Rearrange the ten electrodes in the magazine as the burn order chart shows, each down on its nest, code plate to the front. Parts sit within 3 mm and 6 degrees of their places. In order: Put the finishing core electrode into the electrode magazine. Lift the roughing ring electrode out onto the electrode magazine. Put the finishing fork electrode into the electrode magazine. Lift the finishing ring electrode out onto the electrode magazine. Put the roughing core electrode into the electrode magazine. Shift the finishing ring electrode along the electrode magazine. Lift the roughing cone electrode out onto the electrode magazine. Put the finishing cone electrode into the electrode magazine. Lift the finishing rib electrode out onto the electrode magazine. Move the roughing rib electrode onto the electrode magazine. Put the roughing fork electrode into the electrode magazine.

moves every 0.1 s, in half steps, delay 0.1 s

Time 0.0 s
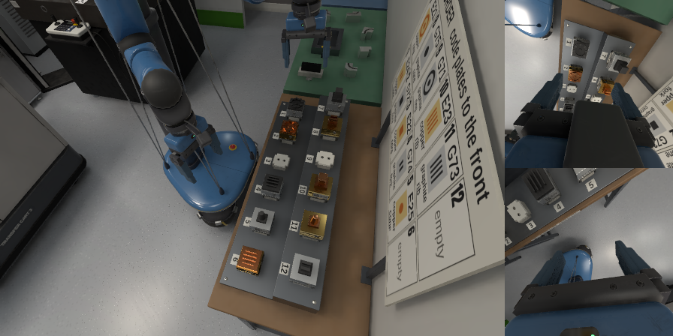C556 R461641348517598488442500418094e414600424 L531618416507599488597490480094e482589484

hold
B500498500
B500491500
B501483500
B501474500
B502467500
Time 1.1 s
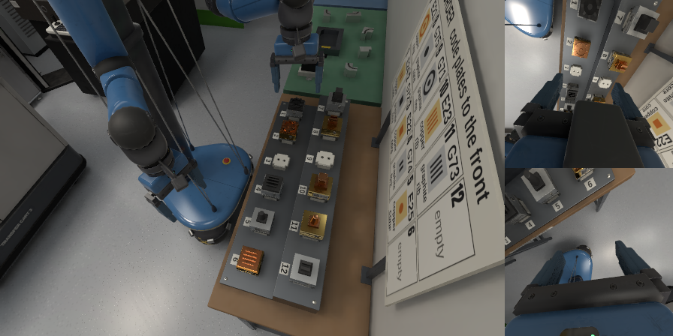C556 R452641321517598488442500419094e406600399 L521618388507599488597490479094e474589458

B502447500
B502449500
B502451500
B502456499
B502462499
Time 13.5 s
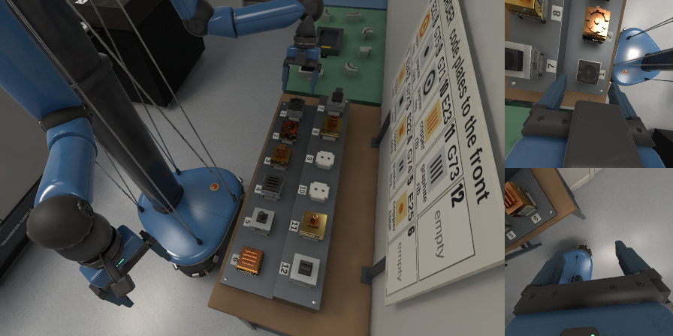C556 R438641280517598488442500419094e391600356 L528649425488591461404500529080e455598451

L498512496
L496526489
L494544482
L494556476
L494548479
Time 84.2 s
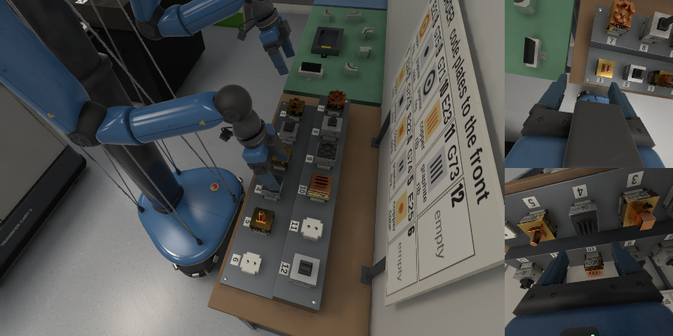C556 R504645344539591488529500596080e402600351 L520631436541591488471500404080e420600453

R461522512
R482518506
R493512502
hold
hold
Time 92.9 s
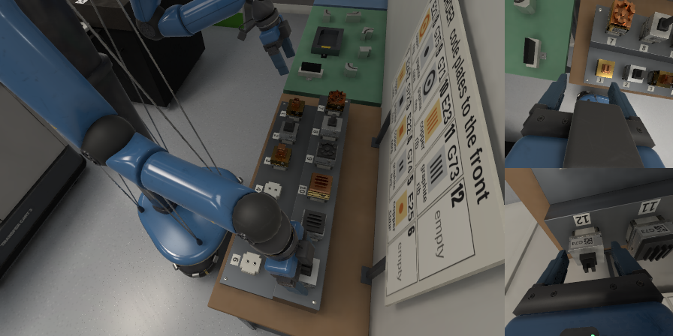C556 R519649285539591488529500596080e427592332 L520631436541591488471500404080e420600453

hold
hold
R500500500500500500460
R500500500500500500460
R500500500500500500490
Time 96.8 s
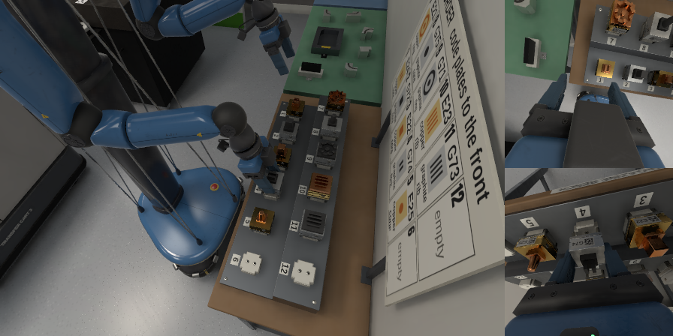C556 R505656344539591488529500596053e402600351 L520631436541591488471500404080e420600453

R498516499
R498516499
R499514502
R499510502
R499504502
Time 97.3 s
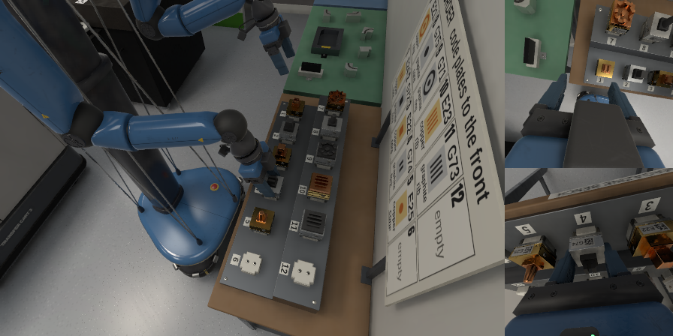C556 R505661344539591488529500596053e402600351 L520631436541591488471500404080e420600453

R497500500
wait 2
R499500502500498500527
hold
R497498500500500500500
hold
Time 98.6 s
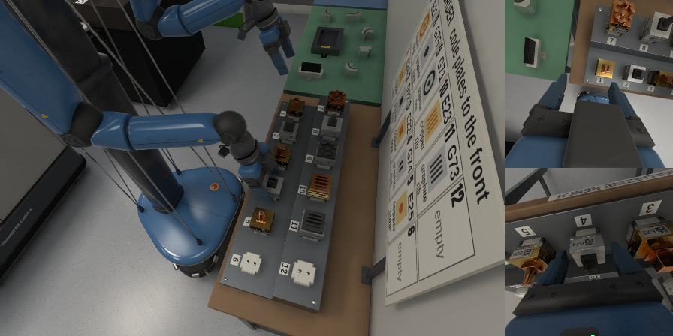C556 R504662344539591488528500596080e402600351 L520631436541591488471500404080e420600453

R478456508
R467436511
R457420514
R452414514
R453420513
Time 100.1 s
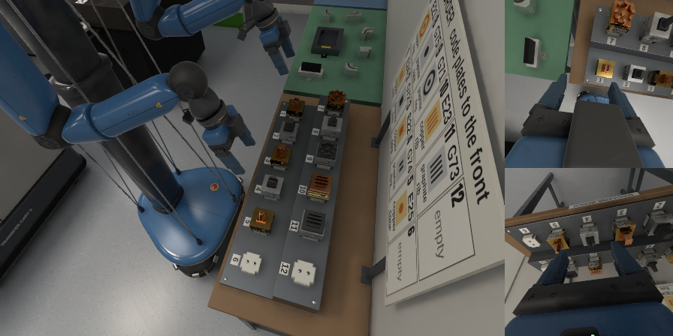C556 R488634349539591488528500596080e388600350 L520631436541591488471500404080e420600453

hold
hold
hold
hold
hold
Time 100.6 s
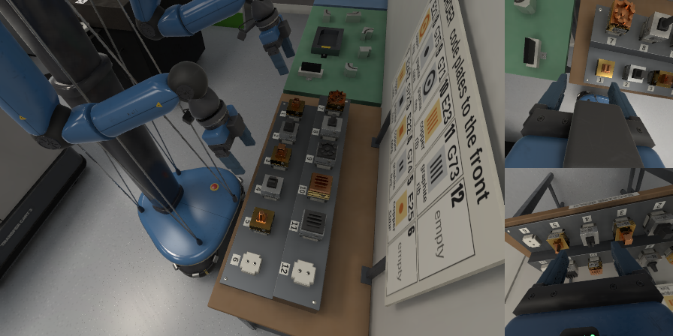C556 R488634349539591488528500596080e388600350 L520631436541591488471500404080e420600453

done
